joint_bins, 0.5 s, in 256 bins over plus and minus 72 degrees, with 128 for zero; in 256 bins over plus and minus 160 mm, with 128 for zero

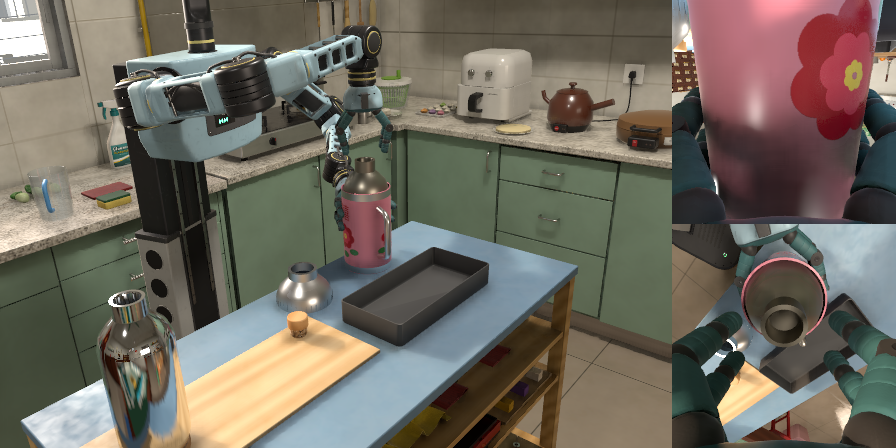R joints 98 10 -84 85 -83 98 -133, 444 29 290, 0 0 -100, 87 49 0, 65, tips 18 -39 132, 19 42 131, -19 43 131, -19 -43 132. L joints 23 54 -68 122 -34 -19 -11, 443 31 123, 67 -69 -26, 72 70 0, 106, tips 19 61 131, 19 -62 131, -19 -65 130, -19 62 131. Torso joints 793. Base. Camera 968 -1138 627, -43 82 -38, 90 44 -5

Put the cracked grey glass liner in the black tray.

124 129 125 130 125 124 129 58 128 141 128 128 113 128 128 113 128 128 143 128 128 128 128 128 128 128 128 209 128 128 128 128 128 128 128 128 128 128 128 128 128 128 128 128
